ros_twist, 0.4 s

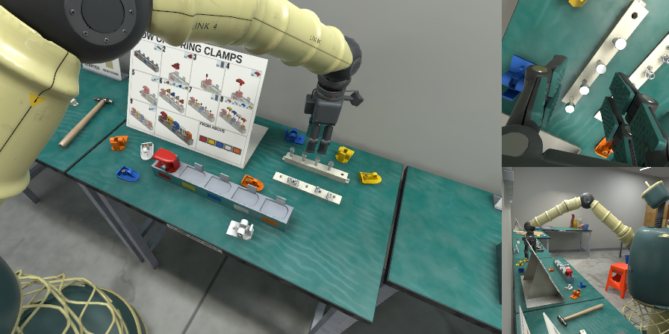R 899 -344 102, -1 0 -100, -83 -56 1, 49. Base. Camera 377 -571 637, 48 42 -77, 67 -74 1

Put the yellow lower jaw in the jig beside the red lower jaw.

twist: {linear: {x: 0.176, y: -0.089, z: -0.070}, angular: {x: 0.00, y: 0.01, z: -1.07}}
gripper: {position: 0.049}
cmd_vel: {linear: {x: 0.000, y: 0.000}, angular: {z: 0.000}}
